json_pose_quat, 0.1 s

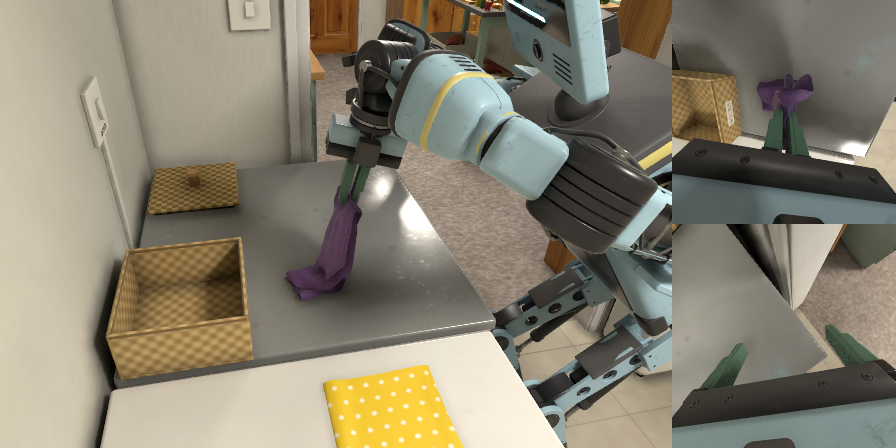R 464 -324 92, 31 -14 -94, -42 -91 0, 110. L 573 76 156, 24 -3 -97, -96 14 -24, 6. Base. Camera 719 745 558, -15 -82 -55, -98 18 1
{"right": {"position": [0.464, -0.324, 0.092], "rotation": [0.037, 0.962, -0.213, 0.170], "gripper": 0.110}, "left": {"position": [0.573, 0.076, 0.156], "rotation": [0.080, -0.650, 0.750, -0.091], "gripper": 0.006}, "base": [0.000, 0.000, 0.000]}

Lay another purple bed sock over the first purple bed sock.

{"left": {"position": [0.554, 0.080, 0.128], "rotation": [0.071, -0.658, 0.745, -0.077], "gripper": 0.004}}
